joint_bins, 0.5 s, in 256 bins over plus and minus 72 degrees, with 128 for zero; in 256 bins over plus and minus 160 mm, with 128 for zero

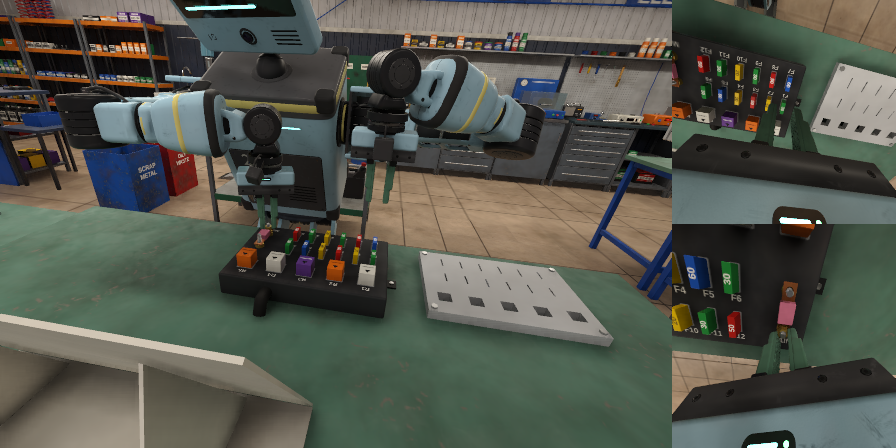R joints 121 3 -88 110 -87 92 86, 340 61 73, 0 0 -100, 37 -93 0, 13. L joints 126 68 -72 132 -71 106 -113, 359 291 171, 0 0 -100, 0 100 0, 21. Torso joints 378. Base. Camera 905 290 371, -89 -12 -44, -16 98 6

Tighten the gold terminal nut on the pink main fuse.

131 127 127 127 130 126 188 22 129 128 128 128 129 129 128 47 126 128 128 128
